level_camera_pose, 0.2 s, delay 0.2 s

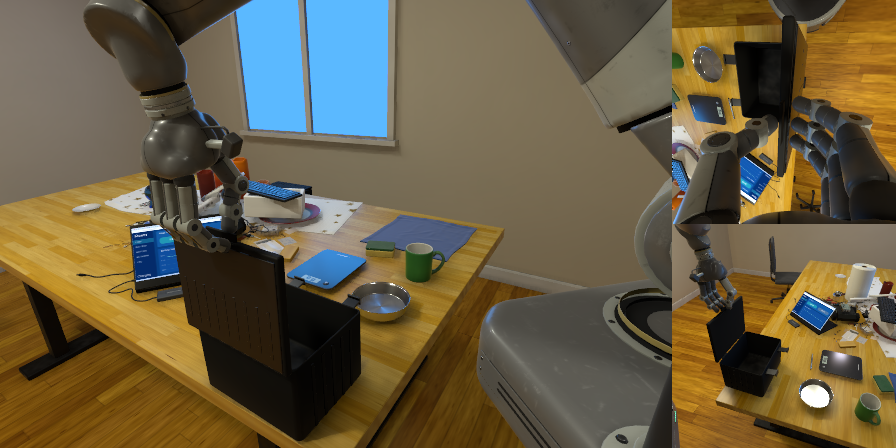R -185 211 535, 12 98 18, -57 22 -79, 17, tips 0 -20 175, 30 19 177, 0 20 177, -30 20 178. Camera 585, -1 37 93, 100 4 0
R454553384512598518443522421017t500500500i500500500m500500500r500500500

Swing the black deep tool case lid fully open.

R452553382514597521444526422019t500498500i500501500m500501500
